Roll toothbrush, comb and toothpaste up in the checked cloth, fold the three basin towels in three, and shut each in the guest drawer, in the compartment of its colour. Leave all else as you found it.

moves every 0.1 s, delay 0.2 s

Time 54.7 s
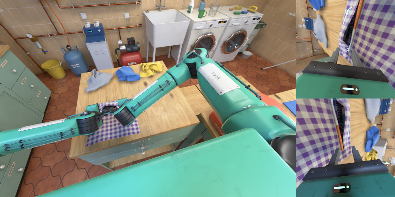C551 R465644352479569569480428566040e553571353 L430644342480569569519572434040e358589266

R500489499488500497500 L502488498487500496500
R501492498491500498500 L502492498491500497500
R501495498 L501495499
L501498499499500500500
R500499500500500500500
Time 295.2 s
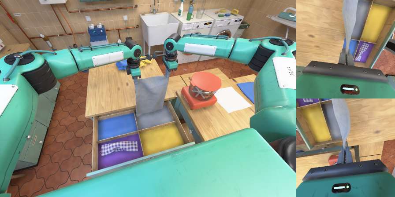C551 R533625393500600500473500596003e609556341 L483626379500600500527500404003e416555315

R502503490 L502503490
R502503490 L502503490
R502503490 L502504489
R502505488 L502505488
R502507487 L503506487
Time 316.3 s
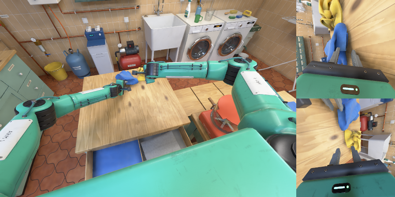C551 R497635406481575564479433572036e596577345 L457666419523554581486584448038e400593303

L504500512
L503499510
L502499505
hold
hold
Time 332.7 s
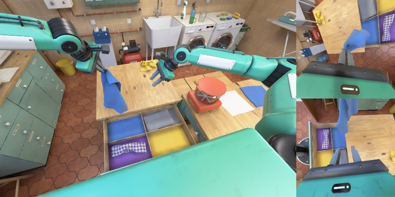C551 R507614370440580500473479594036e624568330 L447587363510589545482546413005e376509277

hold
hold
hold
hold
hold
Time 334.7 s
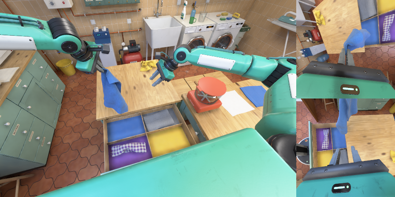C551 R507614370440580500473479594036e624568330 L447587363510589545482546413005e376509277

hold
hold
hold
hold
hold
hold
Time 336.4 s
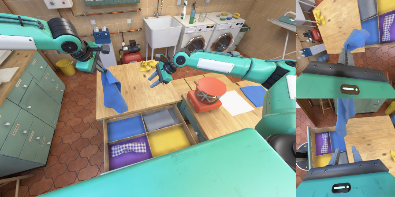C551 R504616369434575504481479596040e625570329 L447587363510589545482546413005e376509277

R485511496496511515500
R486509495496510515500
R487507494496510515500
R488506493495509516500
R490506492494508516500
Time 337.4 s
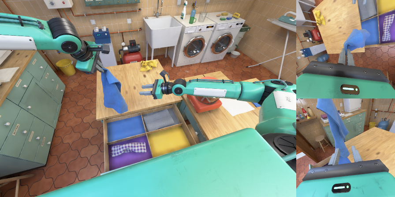C551 R491625364408532522523500597040e627586323 L447587363510589545482546413005e376509278

R494495485494505517500
R488491485494503517500
R482487486494502517500
R481485486494501517500
R483485487494502517500
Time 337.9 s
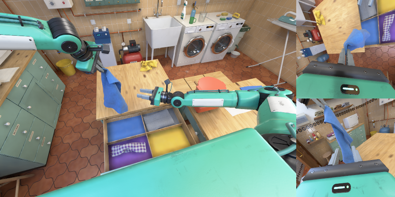C551 R487623358404505528528520594040e627593320 L447587363509589545482546413005e376509278

R485485488494502517500
R488486489494502516500
R493491493496502510500
R497496497498501504500
R500498499500500501500
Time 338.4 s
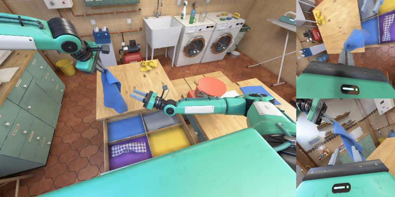C551 R479616352407480532523538589040e620603320 L447587363510589545482546413005e376509278

R500499499
hold
R499499498500500501500e498498503
R497494495497501507500e493505502
R494489491494503513500e488516499
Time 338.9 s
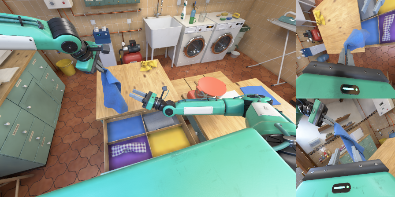C551 R479615352408478533522539589040e619605320 L447587363510589545482546413005e376509278

R493488490493503516500
R494488491493503517500
R496489492492504517500
R499490492492505516500
R501491493492505516500
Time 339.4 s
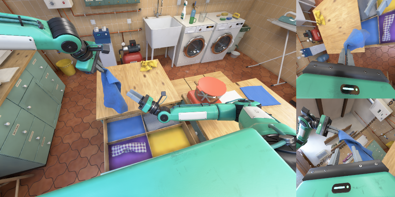C551 R476610349418460540514554583040e613612319 L447587363510589545482546413005e376509278

R502493493492505516500
R503494493491505516500e484519491
R504495493491505516500e484518491
R506497494492505515500
R506499494492506515500
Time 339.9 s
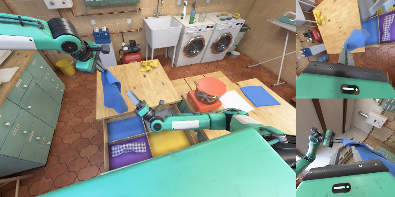C551 R477607346436446555503570572040e606624314 L447587363510589545482546413005e376510278

R500498493492506515500
R491498493492506515500
R476496494493505514500
R464495494494504513500e443523494
R462495494496504511500e443518495
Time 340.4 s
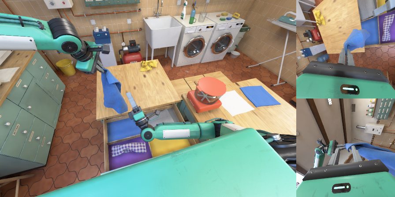C551 R476606343459441569489579561040e594636307 L447587363509589545482546413005e376510278

R468496495497503510500e451513494
R482497496
R495498498499500502500
R502499499499500500500
hold
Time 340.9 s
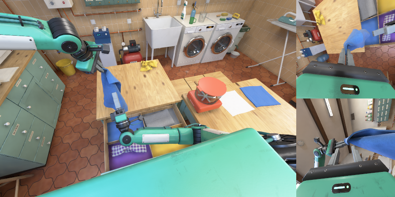C551 R461604341472439574479580557040e570645303 L447587363510589545482546413005e377509278

hold
hold
hold
R501499500
R502499500
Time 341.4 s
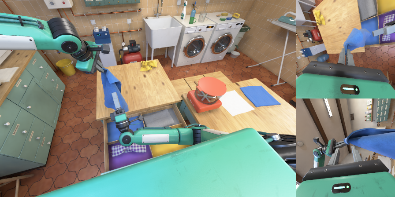C551 R461604341472440575479580556040e569645303 L447587363510589545482546413005e376509278

hold
hold
hold
hold
hold
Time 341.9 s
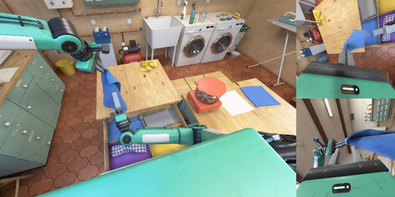C551 R461604341472440575479580556040e569645303 L447587363510589545482546413005e376509278

hold
hold
hold
hold
hold
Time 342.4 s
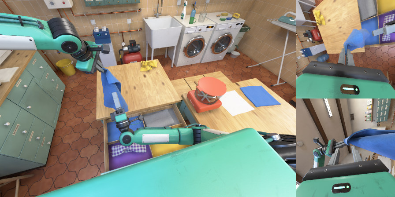C551 R461604341472440575479580556040e569645303 L447587363510589545482546413005e376509278

hold
hold
hold
hold
hold
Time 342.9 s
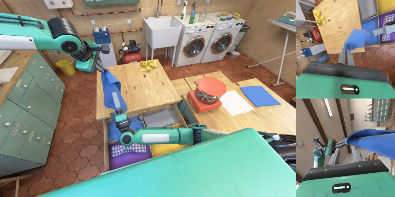C551 R461604341472440575479580556040e569645303 L447587363510589545482546413005e376509278

hold
hold
hold
hold
hold
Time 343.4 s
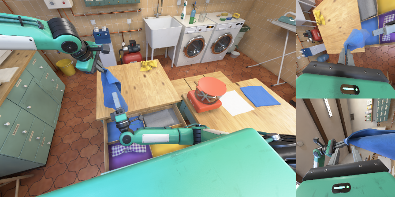C551 R461604341472440575479580556040e569645303 L447587363510589545482546413005e376509278

hold
hold
R499497504502498501492
R497495509505497502500
R496494513506495503500
R495492514507494503500
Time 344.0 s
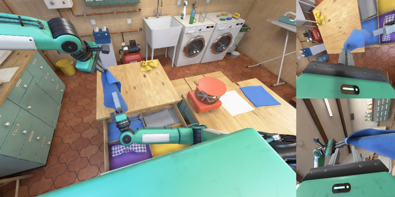C551 R461604342471439574478579557033e569644304 L447587363510589545482546413005e376509278

R495491514506495502500
R495490512505496502500
R496490510e495491513
R496490508
R496490507
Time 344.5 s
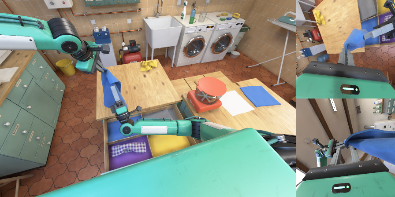C551 R458600350468430564469571563032e568639312 L447587363510589545482546413005e376509278

R497490507
R498491506
R498492505
hold
hold
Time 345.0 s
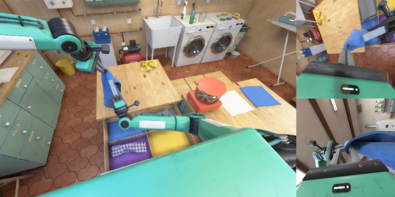C551 R456595354468430564469571563032e566637315 L447587363510589545482546413005e376509278

hold
hold
hold
hold
hold
hold
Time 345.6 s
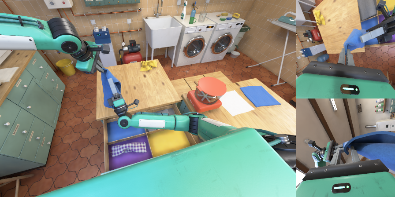C551 R455594355468430564469571563032e566636316 L447587363510589545482546413005e376509278

hold
hold
hold
hold
hold
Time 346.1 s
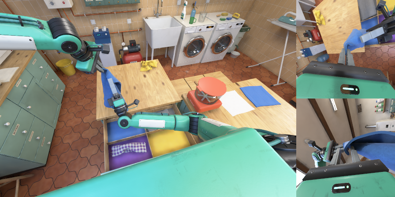C551 R455594355468430564469571563032e566636316 L447587363510589545482546413005e376509278

hold
R501499499500500500468
hold
hold
hold
hold
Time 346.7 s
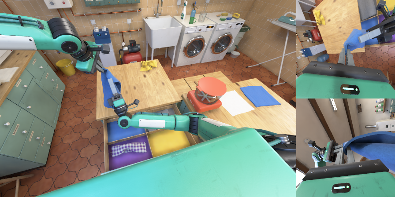C551 R455594355468430564469571563003e566636316 L447587363510589545482546413005e376509278

hold
hold
hold
hold
hold
hold
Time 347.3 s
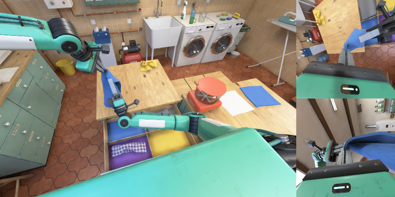C551 R455594355468430564469571563003e566636316 L447587363510589545482546413005e376509278

hold
hold
L501499499500500500526
hold
hold
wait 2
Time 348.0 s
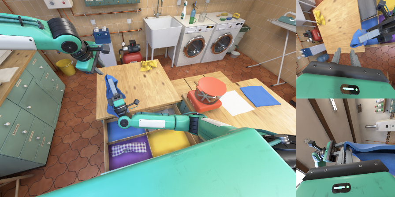C551 R455594355468430564469571563003e566636316 L447587363510589545482546413031e376509278

hold
hold
hold
L502499498
L503499498
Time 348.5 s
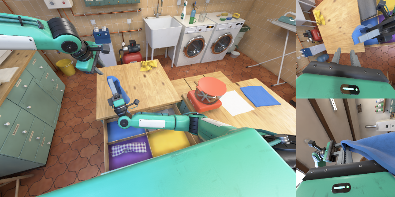C551 R455594355468430564469571563003e566636316 L447587363510589545482546413031e376509278

hold
hold
hold
hold
hold
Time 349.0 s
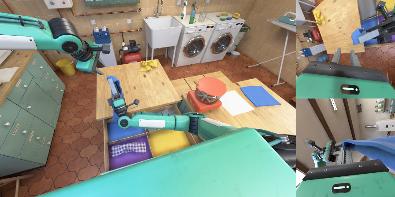C551 R455594355468430564469571563003e566636316 L448587362510589545482546413031e377509278

hold
R501494499504500496500 L499497497
R501490500507500490500 L497494495
R501487500509501486500 L495490493
R501487500511501485500e519482517 L493487491
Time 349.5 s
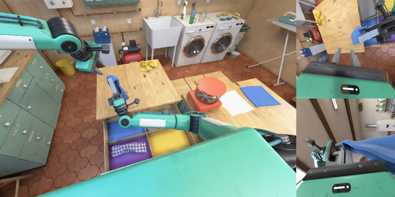C551 R455593355465429561472570566003e567636316 L447586362510589545482546413031e376509277

R501487499512501485500e519480518 L492486490
R501489500512501484500e520481516 L491487490
R502491500511501484500e520481514 L489492491
R503491500512501485500 L487496492
R503492499512501485500 L486500493501499500500
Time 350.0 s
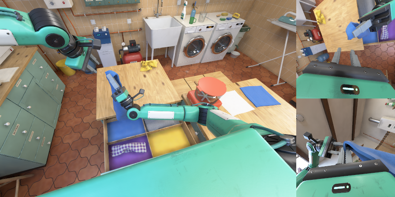C551 R455587356446431548492561579003e577627324 L443580358510589545482546413031e372508271

R504493499512502485500 L485503493
R505493498512502486500 L485504493501499500500
R505495498513502486500 L484504493e491504490
R506495498513502485500 L484504493500499500500
R507496498513502486500 L484504493501498500500
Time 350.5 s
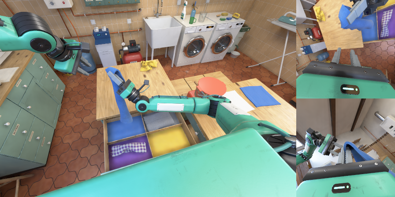C551 R457584356430439535509542590003e588618329 L435582354509588546483547414031e366510265

R508496498513502486500e519477508 L485504493
R508497498513502486500 L484504493
R509498497513501486500 L484504493500499500500
R510499497513501486500 L484504493501499500500
R510499498514502486500 L485504493501499500500
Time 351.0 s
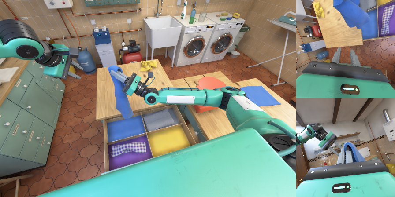C551 R461582355416452525520515597003e599606333 L425584351509588547485548414031e360513258

R509499498514502487500 L485504493e493505490
R506498498514501488500 L487504494500499499500
R502498499515501488500 L489504495500498498500
R500498499516502489500 L493505496499498497500
R500498499514502490500e503487504 L497505497499498496500
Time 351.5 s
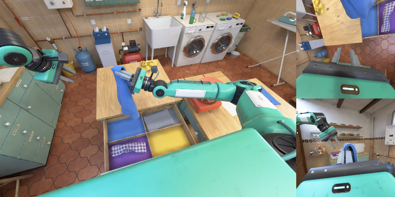C551 R465583355407469517523484596003e608597333 L417587349509587548487549414031e355517251

R500498499509501494500 L500503498499499497500
L501500498
hold
hold
hold
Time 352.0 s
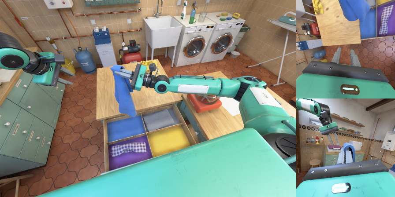C551 R465582355404477515522466591003e610592334 L416589348512587547491548413031e354520249

hold
R500499497
hold
hold
hold
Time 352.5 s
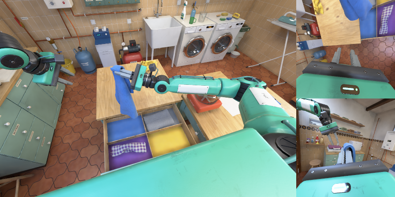C551 R465582355404477515522466591003e610592334 L416589348512587547491548413031e354520249

hold
hold
R500498499507500495500 L501502498499499497500
R501498499514500490500 L500505497498498495500
R502498499516501489500 L500506497498498494500
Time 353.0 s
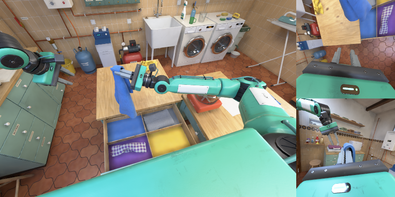C551 R465582355404478514522465591003e610592334 L416589348512587547491548413031e354520249

R502498500516501489500 L500505497498498494500
R503499500516500489500e502499498 L501505496498498494500
R504498500516500489500e501503498 L501506496498498494500
R504498499516500490500e501499500 L500506497498498494500
R504498499516500490500e502489503 L500505497498498494500
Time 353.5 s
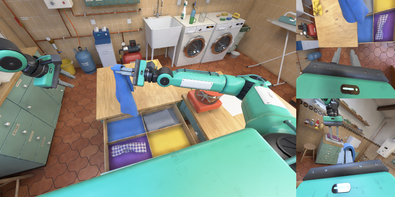C551 R466582356401494511512436576003e612590334 L416592347520587544500545411031e352524248

R505498501516499490500e503483504 L500505497498498494500
R506499501516499489500e505481504 L500505497498498494500
R507499502516499489500 L500505497498498494500
R507499502515499489500 L500505497498498494500
R506500501512499488500 L501505497498498494500
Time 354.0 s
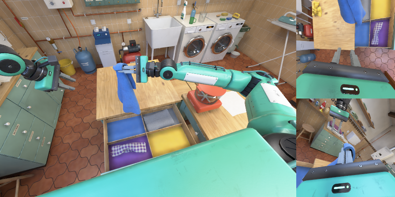C551 R469582357401510511497416554003e614585334 L416596346528586542509541409031e350528246

R504503501507499486500 L501505497498498494500
R502505501501499484500 L500505497497498493500
R500506500497501483500 L500505497498498493500
R501506501495502482500 L500506497498499494500
R503506501495503481500 L500505497498499494500
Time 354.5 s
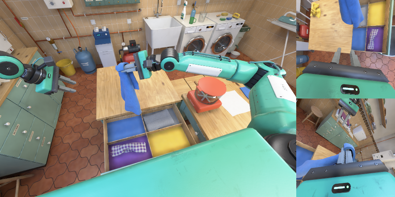C551 R471584359406533511474413542003e614576337 L415599345537584539517535408031e348532245

R507504502496504481500 L500505497498498494500
R510502503496506482500 L501505497498498494500
R513501504497507482500 L501504497498498494500e499504500
R514499505497507482500 L500504497498498494500
R516497505498508483500 L500503498498498496500
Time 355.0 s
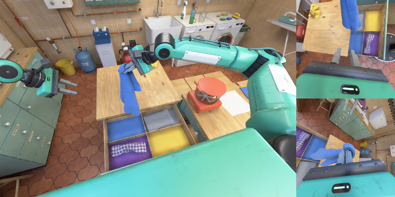C551 R474586361424563514451430552003e608565342 L415602344545581537523529407031e346537243

R518495505499509483500 L501503498499499497500
R518494504500509485500e490477504
R515493503500507488500e491480503 L501500498
R510495502500504493500e493489502
Re497496501
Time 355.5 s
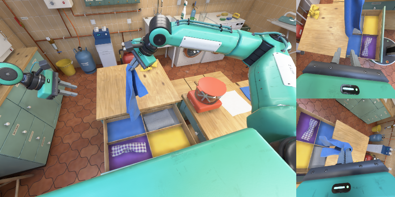C551 R482585364449583522442447562003e603553345 L415604343549579536527526407031e346539242

hold
R501499499500500500500
hold
hold
hold
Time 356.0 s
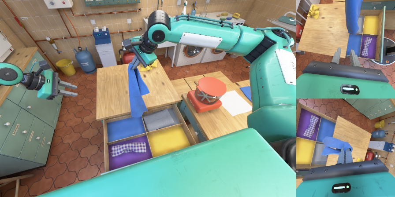C551 R484584365453585523441450563003e602550345 L415604343549579536527526407031e346539242

hold
hold
hold
hold
hold
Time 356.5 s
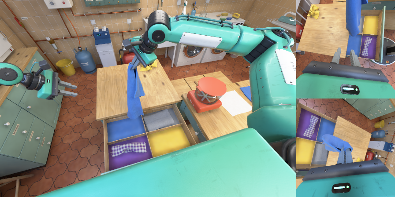C551 R484584364453585523441450563003e602550345 L415604343549579536527526407031e346539242

hold
hold
hold
hold
hold
